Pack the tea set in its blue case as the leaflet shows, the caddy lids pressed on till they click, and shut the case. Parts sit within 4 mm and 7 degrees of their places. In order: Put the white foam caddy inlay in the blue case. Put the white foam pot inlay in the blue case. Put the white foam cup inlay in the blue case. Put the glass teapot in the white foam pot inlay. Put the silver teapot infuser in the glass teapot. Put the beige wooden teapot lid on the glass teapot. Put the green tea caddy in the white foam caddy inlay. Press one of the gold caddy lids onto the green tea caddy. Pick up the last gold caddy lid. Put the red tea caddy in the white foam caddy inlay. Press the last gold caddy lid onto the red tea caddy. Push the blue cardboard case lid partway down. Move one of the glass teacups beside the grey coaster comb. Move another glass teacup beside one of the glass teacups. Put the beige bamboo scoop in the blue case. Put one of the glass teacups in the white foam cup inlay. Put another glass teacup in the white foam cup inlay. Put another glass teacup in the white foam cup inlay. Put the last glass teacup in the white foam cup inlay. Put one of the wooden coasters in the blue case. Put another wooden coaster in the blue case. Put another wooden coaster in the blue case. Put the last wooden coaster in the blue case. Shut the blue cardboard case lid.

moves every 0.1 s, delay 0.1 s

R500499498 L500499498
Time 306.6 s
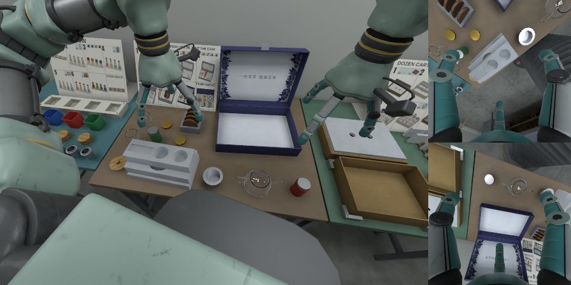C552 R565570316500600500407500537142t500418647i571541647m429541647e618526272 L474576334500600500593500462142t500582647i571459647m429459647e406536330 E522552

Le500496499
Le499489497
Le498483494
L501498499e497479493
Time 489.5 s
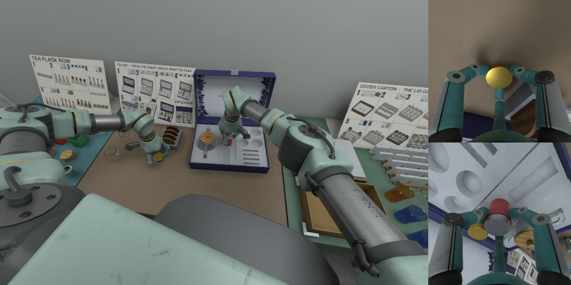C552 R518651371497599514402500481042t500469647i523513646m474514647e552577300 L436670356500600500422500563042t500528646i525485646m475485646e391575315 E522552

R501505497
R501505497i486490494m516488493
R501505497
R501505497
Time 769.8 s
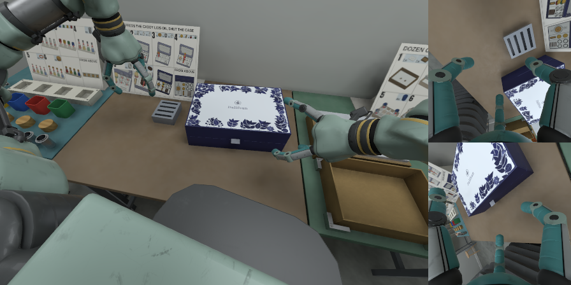C552 R552585314463574556511563423117t500401638i543525647m456526647e636535249 L444576362501600508511492599100t500558646i550471646m450471646e389540318 E522552

R535476485499505496500 L497494497
R532479487500504496500 L497495498
R525483489500504497500 L497496498
R518487492
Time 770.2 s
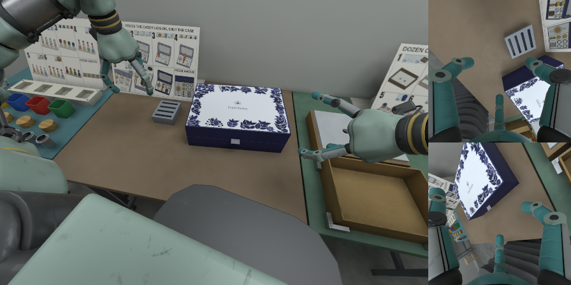C552 R564577310470576557509562422117t500401638i543525647m456526647e640531236 L443575361501600508511492599100t500558646i550471646m450471646e389539317 E522552

R510492495 L499497498
hold
R502498499 L500498499
hold
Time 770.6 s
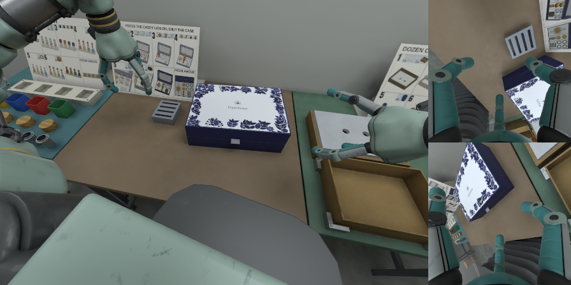C552 R569574308472577558508562422117t500401638i543525647m456526647e641531231 L443574361501600508511492599100t500558646i550471646m450471646e388539317 E522552

hold
hold
hold
hold
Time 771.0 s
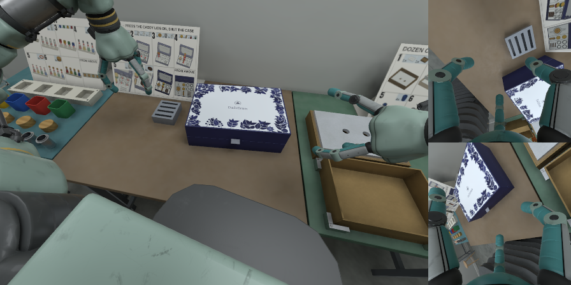C552 R569574308472577558508562422117t500401638i543525647m456526647e641531231 L443574361501600508511492599100t500558646i550471646m450471646e389539317 E522552

hold
hold
hold
hold
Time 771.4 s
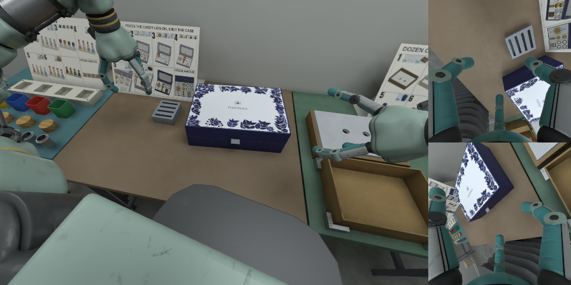C552 R569574308472577558508562422117t500401638i543525647m456526647e641531231 L443574361501600508511492599100t500558646i550471646m450471646e389539317 E522552

done
